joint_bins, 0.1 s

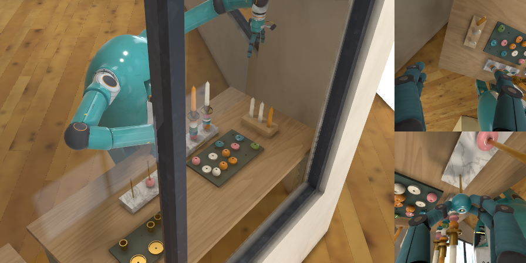R joints 68 92 -72 132 109 -59 -150, 288 -224 145, -14 40 -91, -95 -31 1, 28, tips 0 -22 146, 12 25 147, -12 22 146. L joints 93 80 -52 89 -77 115 -56, 445 367 394, 0 0 -100, 0 -100 0, 126, tips 0 75 145, 12 -74 147, -12 -74 147. Torso joints 482. Base. Camera 963 -1331 1432, -32 67 -67, 90 44 1

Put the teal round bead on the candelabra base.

127 127 128 128 127 129 128 27 128 128 128 128 128 128 128 128 128 128 128 128 128 128 128 128 255 128 128 128 128 128 128 128 128 128 128 128 128 128
